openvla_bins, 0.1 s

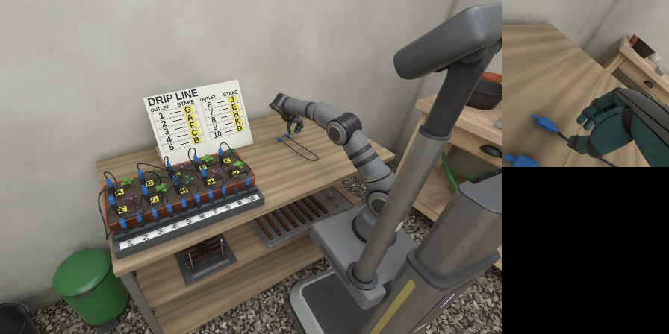R 199 -169 1259, -7 69 72, 89 -28 35, 19, tips 13 24 104, 18 55 105, 3 56 105. Base. Camera 1544, 0 -78 -63

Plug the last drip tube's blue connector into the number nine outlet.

126 127 134 128 128 128 63 128 128 128 128 128 128 128 128 128 128 128 128
